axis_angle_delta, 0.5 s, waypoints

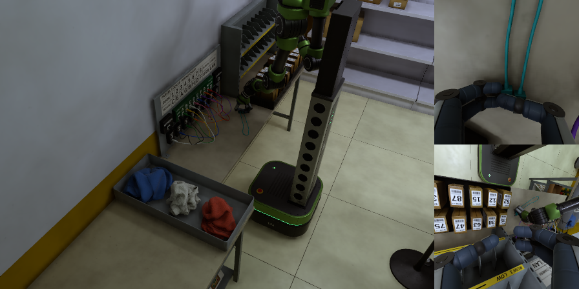R 298 -324 367, 11 46 -88, -24 87 43, 22, tips 0 -20 130, 12 18 131, -12 19 130. L 402 -34 2, 3 -9 -100, 78 63 -4, 0, tips 0 -4 118, 12 -15 129, -12 -14 128. Base. Camera -400 1796 1490, 36 -65 -67, -87 -48 1

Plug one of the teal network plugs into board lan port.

right position: 0.1 0.1 0.0; rotation: -0.99 0.15 -0.01 0.1; gripper: 2.2; thumb: 0.0 0.0 0.0; index: 0.0 0.0 0.0; middle: 0.0 0.0 0.0
left position: 0.0 0.2 0.8; rotation: 0.39 -0.83 0.39 0.2; thumb: 0.0 -0.1 0.5; index: 0.0 1.0 -0.3; middle: 0.0 0.8 -0.2
base: 0.0 0.0 0.0
